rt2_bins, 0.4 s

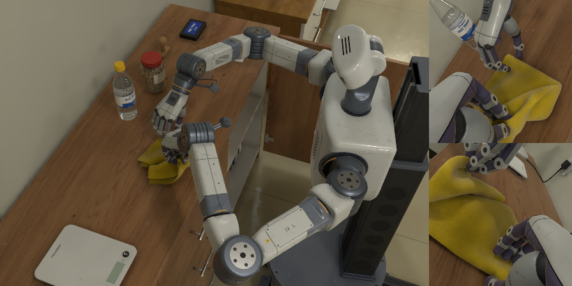R 573 -33 819, 7 15 -99, 42 89 17, 30, tips 15 24 124, 21 68 126, 4 69 126, -12 70 122, -27 71 109. L 509 103 871, 0 0 -100, -69 72 0, 0, tips 12 -38 124, 21 -51 126, 5 -53 126, -13 -47 122, -28 -50 110. Base. Camera 279 1005 1987, 10 -65 -75, -99 -15 0

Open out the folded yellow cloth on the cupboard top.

0 130 133 128 128 128 128 212 128 130 128 128 122 128 128 123 128 128 123 128 128 123 128 128 128 128 128 128 128 255 128 128 128 128 128 128 128 128 128 128 128 128 128 128 128 128 128 128
